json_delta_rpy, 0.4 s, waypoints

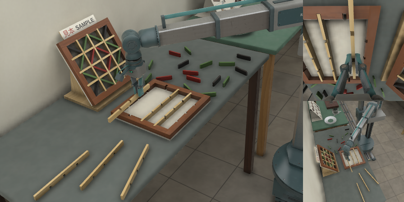R 629 -590 79, -3 0 -100, 4 -100 0, 7. Camera 1592 309 910, -63 -54 -56, -61 79 -9

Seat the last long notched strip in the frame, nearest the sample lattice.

{"arm": {"position": {"x": -88.8, "y": 20.0, "z": -9.4}, "rotation": {"roll": 0.1, "pitch": 0.6, "yaw": -2.4}, "grip": 0.00}}
